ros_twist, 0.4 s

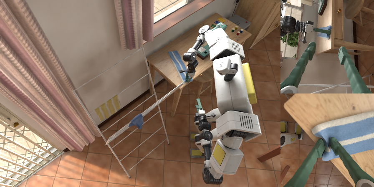R 263 -406 774, 2 -5 -100, 34 -94 5, 15. L 200 -84 882, 10 -96 -27, -12 26 -96, 61. Camera 554 772 2408, 8 -51 -85, -99 -10 -4

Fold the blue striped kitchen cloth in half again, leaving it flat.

right_twist: {linear: {x: 0.000, y: 0.000, z: 0.000}, angular: {x: 0.01, y: 0.00, z: -0.01}}
right_gripper: {position: 0.007}
left_twist: {linear: {x: 0.000, y: 0.000, z: 0.000}, angular: {x: 0.00, y: 0.00, z: 0.00}}
left_gripper: {position: 0.061}
